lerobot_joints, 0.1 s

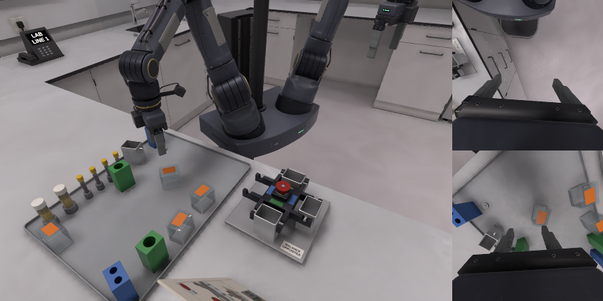R joints 22 -20 -42 114 -24 64 40, 111 -504 1033, 0 0 -100, 99 -10 0, 58. L joints -45 8 -13 85 -15 98 31, 355 125 1226, 0 0 -100, 0 100 0, 110. Torso joints 530. Base. Camera 706 -691 1471, -64 46 -62, 60 80 -2
{"right_j1.pos": 21.8, "right_j2.pos": -19.7, "right_j3.pos": -41.6, "right_j4.pos": 114.4, "right_j5.pos": -24.1, "right_j6.pos": 63.7, "right_j7.pos": 39.7, "right_grip.pos": 53, "left_j1.pos": -45.0, "left_j2.pos": 7.5, "left_j3.pos": -12.8, "left_j4.pos": 85.4, "left_j5.pos": -15.3, "left_j6.pos": 98.0, "left_j7.pos": 31.5, "left_grip.pos": 100, "t1.pos": 529.7, "forward.pos": 0.0, "left.pos": 0.0, "turn_left.pos": 0.0}

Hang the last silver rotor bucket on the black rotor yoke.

{"right_j1.pos": 25.1, "right_j2.pos": -20.2, "right_j3.pos": -45.2, "right_j4.pos": 113.5, "right_j5.pos": -23.0, "right_j6.pos": 63.1, "right_j7.pos": 41.9, "right_grip.pos": 53, "left_j1.pos": -45.0, "left_j2.pos": 7.5, "left_j3.pos": -12.8, "left_j4.pos": 85.4, "left_j5.pos": -15.3, "left_j6.pos": 97.9, "left_j7.pos": 31.5, "left_grip.pos": 100, "t1.pos": 529.7, "forward.pos": 0.1, "left.pos": 0.0, "turn_left.pos": 0.0}
